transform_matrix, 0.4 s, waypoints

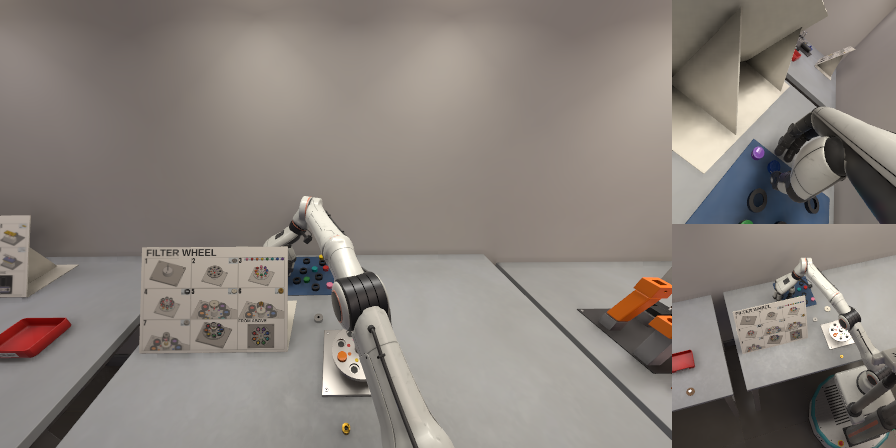R 725 353 48, 0 -1 -100, -9 100 -1, 27, tips 21 42 176, 34 91 178, 9 90 178, -14 57 94, -31 55 85. Base. Camera 34 156 629, 88 -2 -47, -3 -100 0
matrix: -0.996 -0.086 0.000 0.725 -0.086 0.996 -0.009 0.353 0.001 -0.009 -1.000 0.048; gripper: 0.027; thumb: 0.021 0.042 0.176; index: 0.034 0.091 0.178; middle: 0.009 0.090 0.178; ring: -0.014 0.057 0.094; little: -0.031 0.055 0.085
base: 0.000 0.000 0.000

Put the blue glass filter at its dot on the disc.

matrix: -0.996 -0.087 -0.001 0.726 -0.087 0.996 -0.003 0.356 0.001 -0.003 -1.000 0.047; ring: -0.014 0.056 0.093; little: -0.030 0.055 0.085
base: 0.000 -0.001 0.000
